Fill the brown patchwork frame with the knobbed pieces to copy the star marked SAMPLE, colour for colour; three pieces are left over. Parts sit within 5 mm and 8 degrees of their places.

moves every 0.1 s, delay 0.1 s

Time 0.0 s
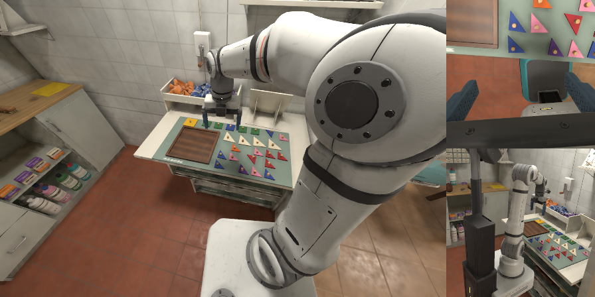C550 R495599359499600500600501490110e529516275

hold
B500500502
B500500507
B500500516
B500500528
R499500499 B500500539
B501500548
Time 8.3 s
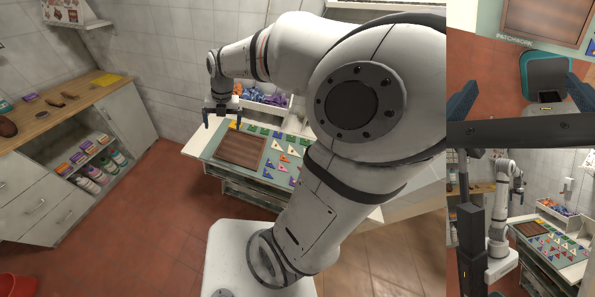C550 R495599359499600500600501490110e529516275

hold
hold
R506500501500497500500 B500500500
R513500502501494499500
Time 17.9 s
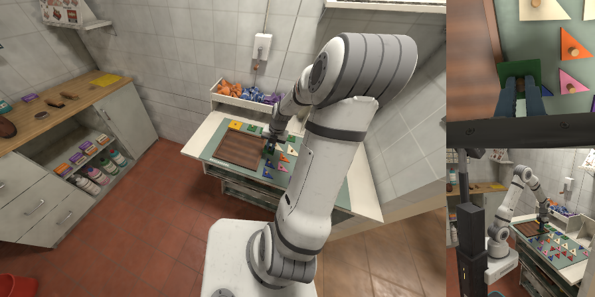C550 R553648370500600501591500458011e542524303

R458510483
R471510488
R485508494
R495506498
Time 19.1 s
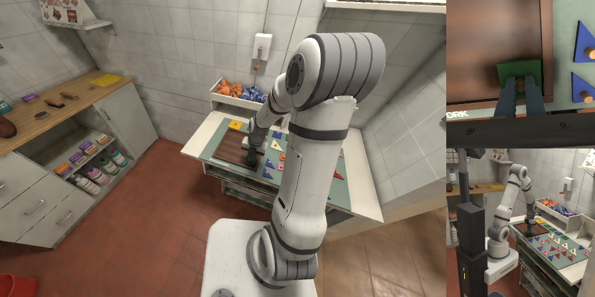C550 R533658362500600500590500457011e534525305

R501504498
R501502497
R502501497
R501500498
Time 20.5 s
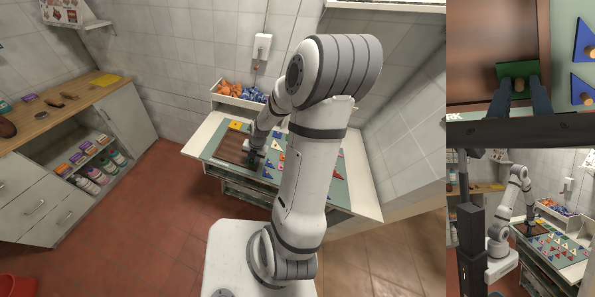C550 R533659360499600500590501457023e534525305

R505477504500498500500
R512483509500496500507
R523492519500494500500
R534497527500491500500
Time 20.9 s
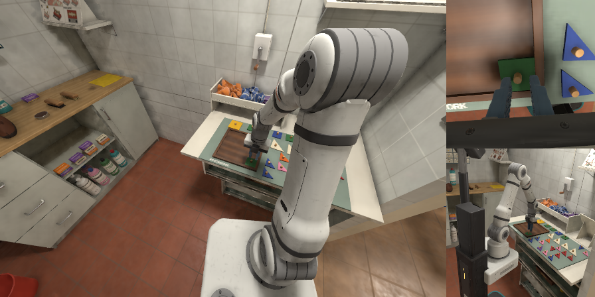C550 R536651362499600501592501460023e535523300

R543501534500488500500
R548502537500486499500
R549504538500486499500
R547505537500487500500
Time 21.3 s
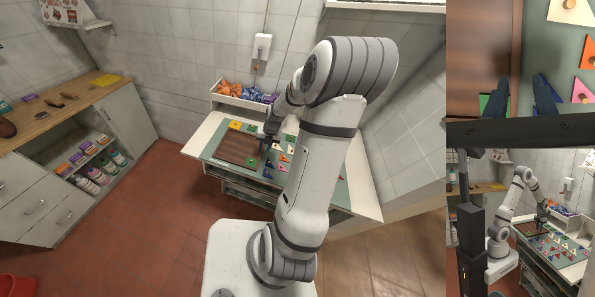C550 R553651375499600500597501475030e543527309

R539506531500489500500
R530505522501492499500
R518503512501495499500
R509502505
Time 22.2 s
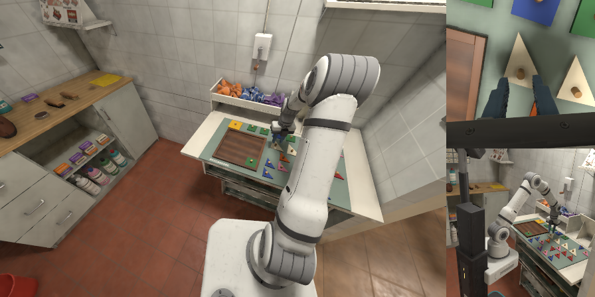C550 R572654389499600500600501493030e552536320

R499500500
hold
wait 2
R501506501
R502513502
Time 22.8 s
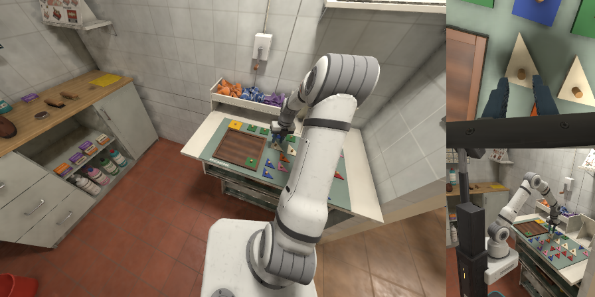C550 R572654389499600500600501493030e552536320

R501516502
R500513501
R499509499
R500505499
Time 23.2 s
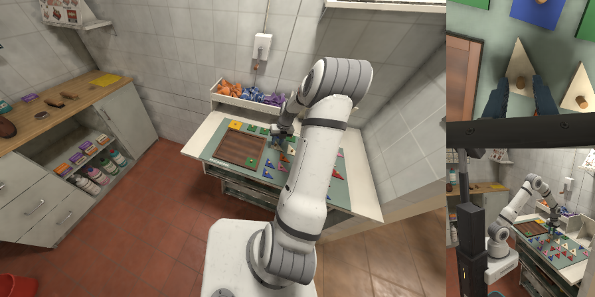C550 R572659390499600500600501493030e553539323

hold
hold
R500500500500500500471
hold
hold
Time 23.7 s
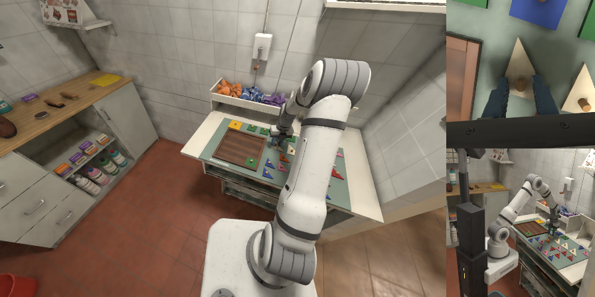C550 R572661390499600500600501493030e553539323

R500499500
hold
hold
hold
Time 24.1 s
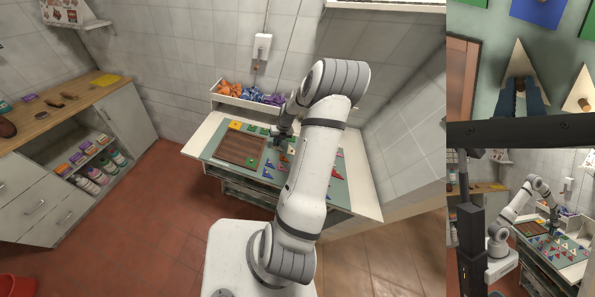C550 R572661390499600500600501493011e553539323

hold
R500484499
R499470498500501500500
R494468496500504500500
R486478495500510500500
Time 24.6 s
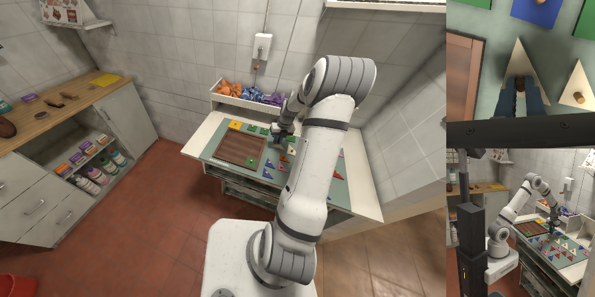C550 R572654389499600501600501492011e552536320

R472489491500519500500
R459498486500527500500
R451504484500533500500
R450507484499534501500
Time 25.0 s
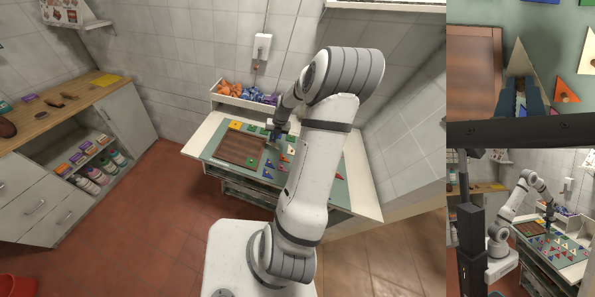C550 R561649386500600501594500467011e546531315

R460508486500528501500
R472507490500520501500
R485505495500511501500
R494503498
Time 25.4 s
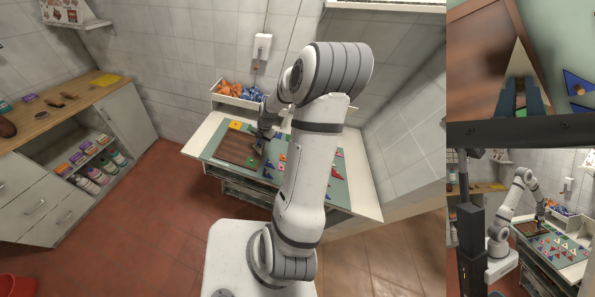C550 R544652381500600501574501432011e539529313

hold
R500500500
hold
hold
R500505500
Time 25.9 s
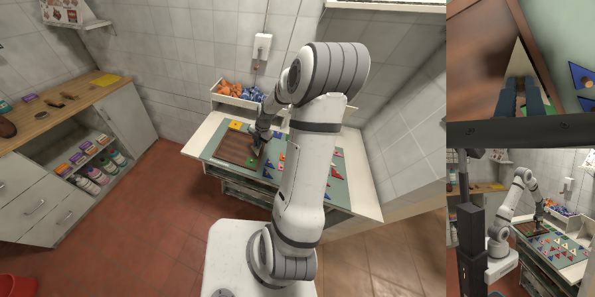C550 R542653380499600501571501430011e538529313

R499511501
R499513501
R499512500
R500508499
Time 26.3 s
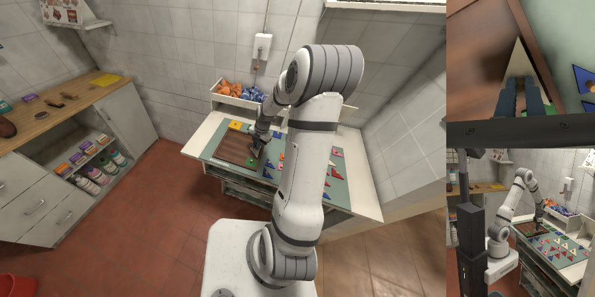C550 R542656380499600501571501430011e538531315

R501505498
R502503497
R502502497
R501500498
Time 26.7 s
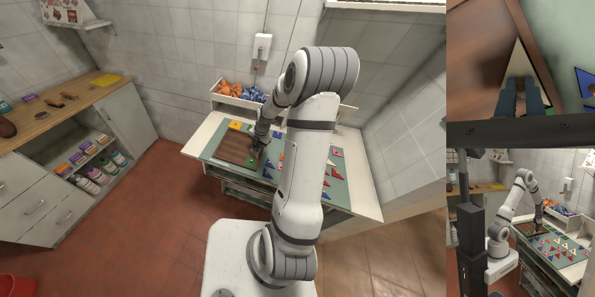C550 R542659380499600501571501430011e539532317

hold
hold
hold
R500500500500500499514
R500500500500500500511
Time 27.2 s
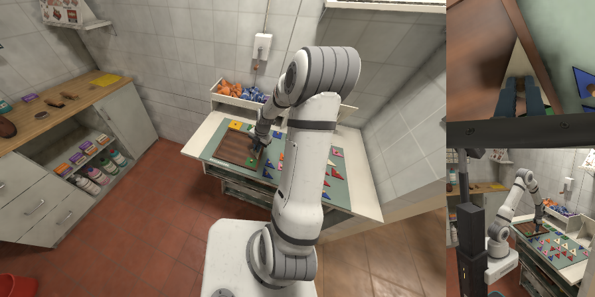C550 R543659379499600501571501430011e539532316

hold
hold
hold
hold
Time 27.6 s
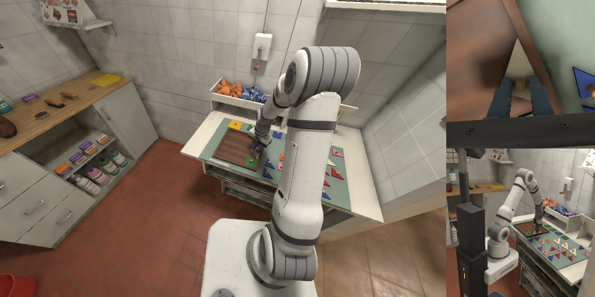C550 R543659379499600501571501430022e539532316

R500493500
R500481500
R504475501
R510479503500499500500
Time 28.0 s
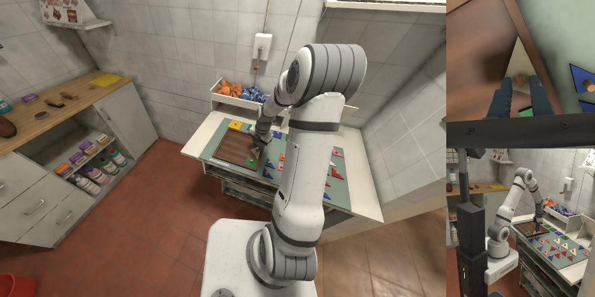C550 R543654379499600501571501430022e539530314

R520486509500496500507
R533493515500494500500
R545498521500492499500
R554501525500490499500
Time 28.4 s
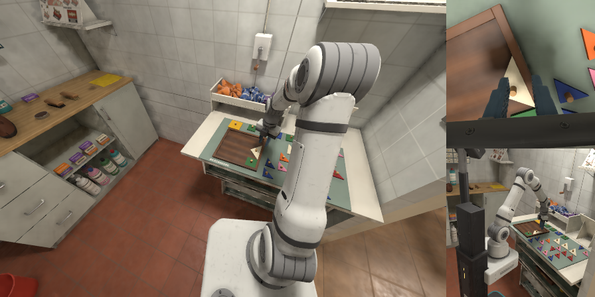C550 R554649384499600501576501435029e542530313

R558501527500489500500
R561502527500490500500
R560504527500490500500
R558506528500489499500
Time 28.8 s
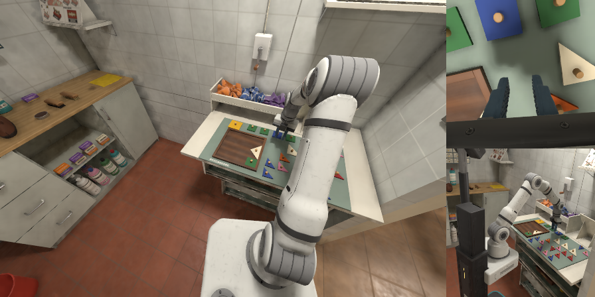C550 R579650395499600500585501447029e553537321

R550507525500491499500
R539507520500493499500
R525506513501495499500
R512504507
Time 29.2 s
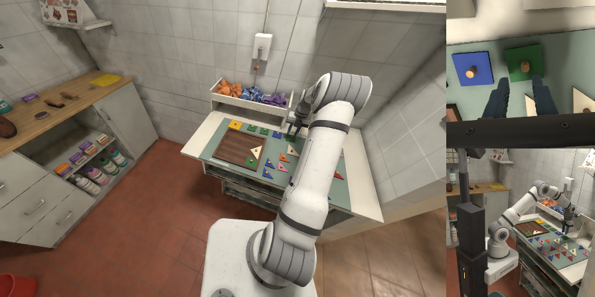C550 R598653404499600500591501458029e565548329

R504502502
R501501500500500500500
hold
hold
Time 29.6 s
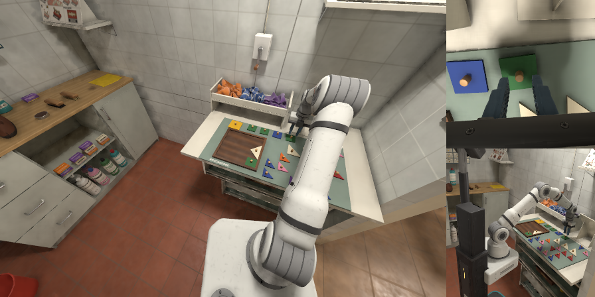C550 R600654405500600500591501459029e567551330

hold
R499506500
R498513500
R498516500
R499514499
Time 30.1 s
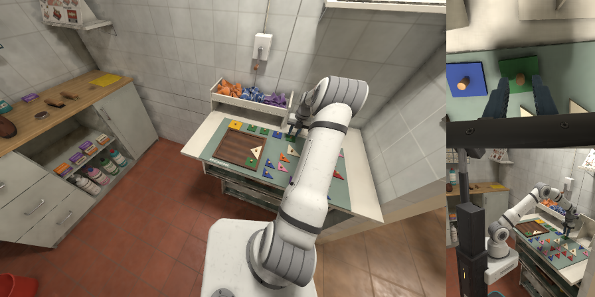C550 R600656405500600500591501459029e567552331

R500509499
R500505499
hold
hold
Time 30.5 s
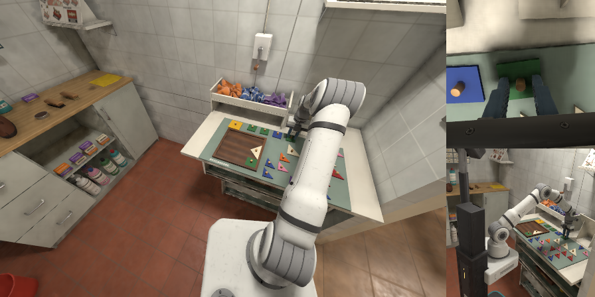C550 R600661405500600500591501459029e567553332

hold
R500499500500500500471
hold
hold
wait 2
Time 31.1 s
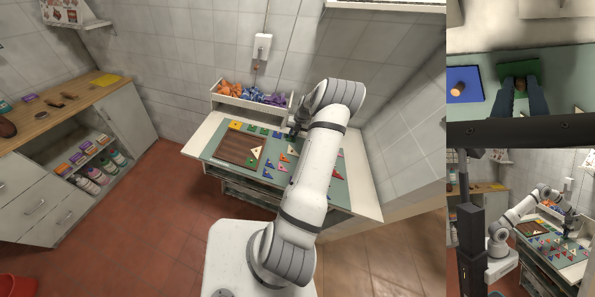C550 R600661405500600500591501459012e567553332

hold
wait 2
R499483500
R497468499
R491465498
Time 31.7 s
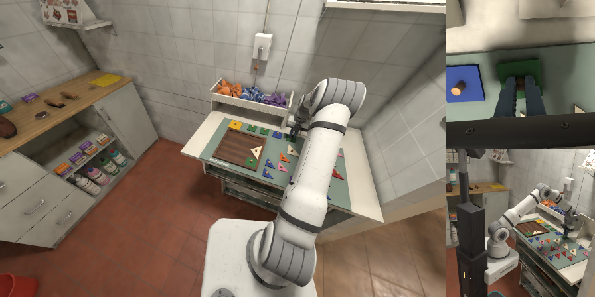C550 R599659405500600500591501459010e567552331

R483475497
R467487496500501500500
R450495494500502500500
R436500491500503500500
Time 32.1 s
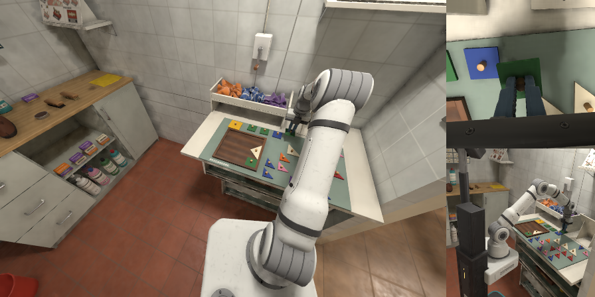C550 R592648404500600501591501459010e561545327

R429504490500503500500
R430507490500503501500
R436509491499502501500
R451509493499502501500
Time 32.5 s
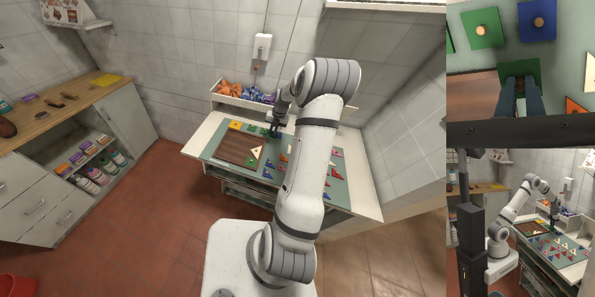C550 R563649401500600501589500455010e548539324

R466508495
R483506497
R494504498
hold
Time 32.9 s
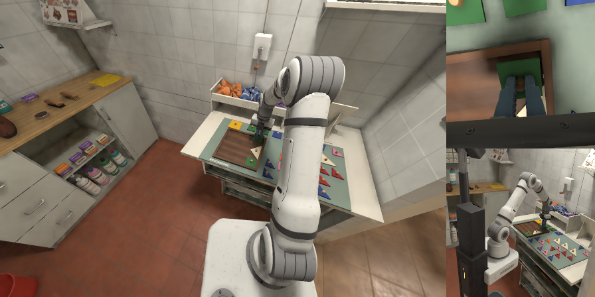C550 R548652399500600500588500453010e541538324

hold
R501500500
hold
hold
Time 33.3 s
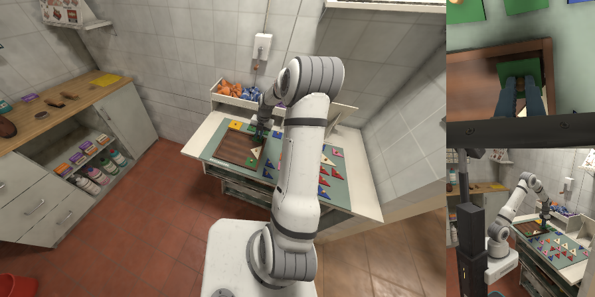C550 R547653398499600500588501453010e541538324

hold
R500505500
R500510500
R500512500
R501510500
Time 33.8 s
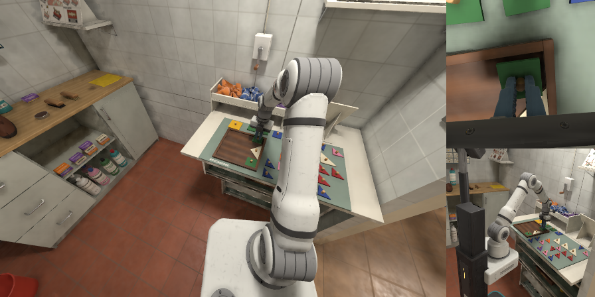C550 R547656398499600500588501453010e541539325

R502507500
R503505500
R504503500
R505501500
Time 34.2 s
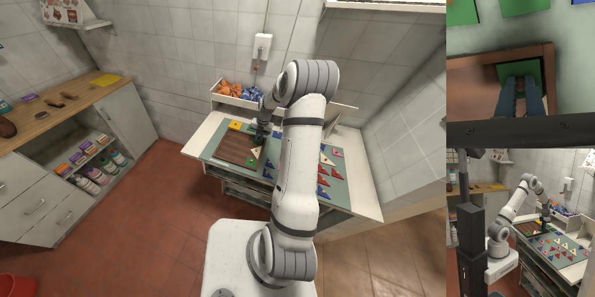C550 R548659399499600500588501453010e541540327

R504500500
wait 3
R500500500500500500514
R500500500500500500512
hold
